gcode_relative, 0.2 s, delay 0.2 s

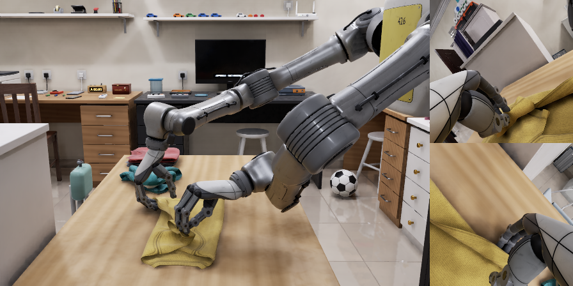R 715 -58 788, -44 -10 -89, 87 20 -45, 42, tips 14 22 134, 25 79 135, 6 80 135, -11 81 131. L 636 153 805, 49 21 -85, -78 -33 -53, 0, tips 18 -46 132, 25 -60 135, 7 -60 134, -11 -56 132. Base. Camera 562 1057 1222, 1 -97 -24, -100 -1 0

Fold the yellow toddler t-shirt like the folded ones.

T1 G91 G1 X2.8 Y-0.1 Z1.2 A0.0 B0.0 C0.0 S36.7
T1 M100 (thumb) 0.2 0.3 0.0
T1 M100 (index) 0.0 -1.3 1.0
T1 M100 (middle) 0.0 -1.1 -1.0
T1 M100 (ring) 0.0 1.7 0.0
